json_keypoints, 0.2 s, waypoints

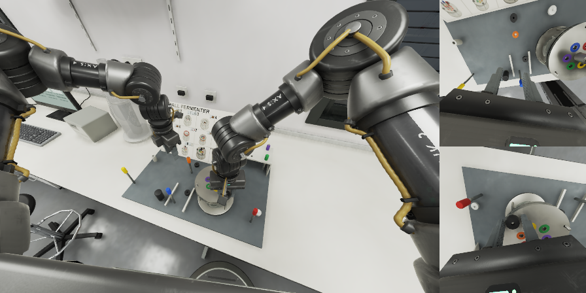R 385 10 172, 0 0 -100, -14 99 0, 36. L 499 240 241, 0 0 -100, -59 -81 0, 42. Base. Camera 131 8 682, 69 7 -72, 10 -99 0
{"right": {"points": [384.2, 10.3, 292.4, 388.4, -17.3, 172.4, 380.8, 37.8, 172.4]}, "left": {"points": [499.1, 239.6, 361.0, 480.7, 214.4, 241.0, 517.2, 264.7, 241.0]}, "base": [0.0, 0.0, 0.000]}

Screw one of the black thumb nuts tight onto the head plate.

{"right": {"points": [384.5, 10.9, 292.6, 386.4, 0.9, 172.7, 381.6, 20.3, 172.6]}, "left": {"points": [498.5, 239.1, 361.5, 480.4, 214.5, 241.4, 516.9, 264.8, 241.6]}, "base": [0.0, 0.0, -0.001]}
